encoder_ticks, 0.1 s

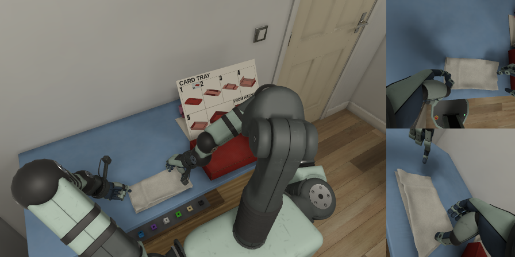R joints 116 17 60 121 48 27 -17, 456 -8 83, 3 1 -100, 90 43 4, 48, tips 12 9 104, 17 70 105, 3 70 105, -11 70 102. L joints 141 22 -6 113 -19 -30 42, 433 171 115, -35 -82 -46, -54 -23 81, 0, tips 27 -65 79, 24 -92 102, 5 -33 54, -8 -32 49. Torso joints 766. Base. Camera -87 206 911, 62 -33 -71, -47 -88 0
3369,2242,2730,3419,2597,2353,1852,48,12,9,104,17,70,105,3,70,105,-11,70,102,3652,2301,1983,3335,1827,1705,2525,0,27,-65,79,24,-92,102,5,-33,54,-8,-32,49,766,0,0,2048

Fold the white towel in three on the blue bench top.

3380,2226,2725,3454,2659,2379,1981,48,13,9,104,17,70,105,3,70,105,-11,70,102,3674,2256,1968,3349,1824,1738,2472,0,28,-65,80,24,-93,102,5,-33,54,-8,-32,49,765,0,0,2048
